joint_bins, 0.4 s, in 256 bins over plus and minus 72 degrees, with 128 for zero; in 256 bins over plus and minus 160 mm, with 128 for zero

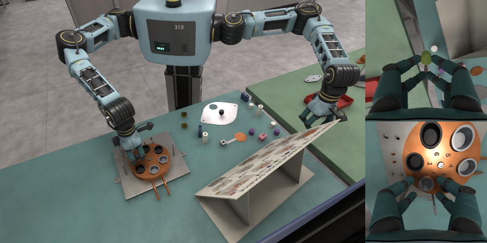R joints 96 17 -112 76 101 -72 15, 524 -59 930, 0 0 -100, 74 67 0, 41, tips 19 -29 131, 19 27 131, -19 29 131, -19 -28 131. L joints 69 110 -80 102 -86 78 -75, 307 576 972, 1 1 -100, 38 -92 -1, 17, tips 19 16 130, 19 -16 130, -19 -7 127, -19 6 127. Torso joints 735. Base. Camera 911 220 1555, -67 -16 -72, -20 98 -3

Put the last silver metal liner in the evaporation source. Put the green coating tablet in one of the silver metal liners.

144 143 131 155 134 121 138 88 127 128 128 128 128 128 128 128 128 128 129 128 131 122 137 153 126 138 141 5 128 128 128 128 128 128 128 128 128 128 128 128 129 128 128 128
